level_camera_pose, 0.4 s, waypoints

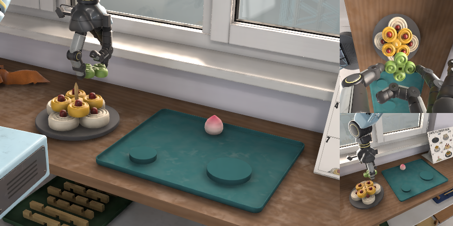R -201 533 1433, 0 100 0, 49 0 87, 81, tips 0 -43 176, 30 126 156, 0 61 178, -30 -25 119. Camera 716, 1 42 91, 100 -2 0
R450633608500600500549500587081t500500500i500500500m500500500r500500500

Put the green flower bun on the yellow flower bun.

R439634611500600500552500585066t500513498i500499501m500482500
